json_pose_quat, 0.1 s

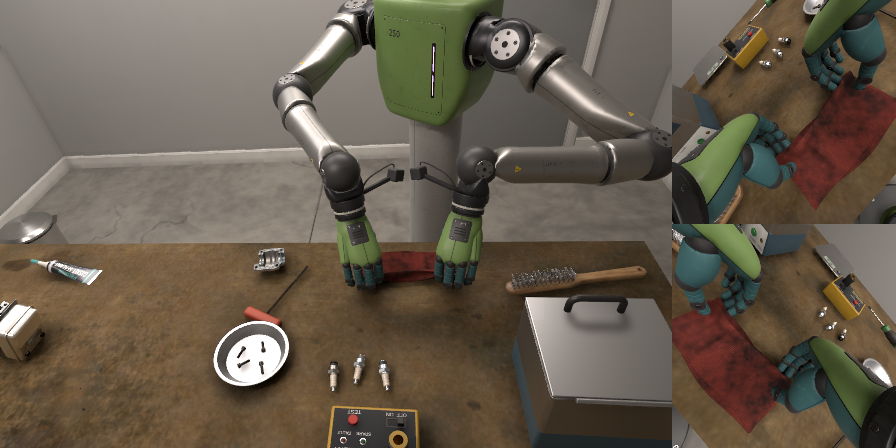R 547 217 945, -16 -14 -98, 54 82 -20, 23, tips 15 28 124, 21 66 125, 4 65 125, -13 65 121, -28 68 109. L 451 333 945, -16 -13 -98, -92 -34 20, 22, tips 15 -28 124, 21 -65 125, 4 -65 125, -12 -66 122, -27 -68 110. Camera 1015 664 1611, -51 -58 -64, -69 72 -10
{"right": {"position": [0.547, 0.217, 0.945], "rotation": [0.059, -0.287, -0.952, 0.089], "gripper": 0.023, "thumb": [0.015, 0.028, 0.124], "index": [0.021, 0.066, 0.125], "middle": [0.004, 0.065, 0.125], "ring": [-0.013, 0.065, 0.121], "little": [-0.028, 0.068, 0.109]}, "left": {"position": [0.451, 0.333, 0.945], "rotation": [0.102, 0.817, -0.566, -0.028], "gripper": 0.022, "thumb": [0.015, -0.028, 0.124], "index": [0.021, -0.065, 0.125], "middle": [0.004, -0.065, 0.125], "ring": [-0.012, -0.066, 0.122], "little": [-0.027, -0.068, 0.110]}}

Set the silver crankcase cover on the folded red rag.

{"right": {"position": [0.547, 0.217, 0.947], "gripper": 0.025, "thumb": [0.015, 0.026, 0.124], "index": [0.021, 0.068, 0.125], "middle": [0.004, 0.068, 0.125], "ring": [-0.013, 0.068, 0.121], "little": [-0.028, 0.070, 0.109]}, "left": {"position": [0.451, 0.333, 0.946], "rotation": [0.100, 0.817, -0.567, -0.027], "gripper": 0.023, "index": [0.021, -0.066, 0.125]}}
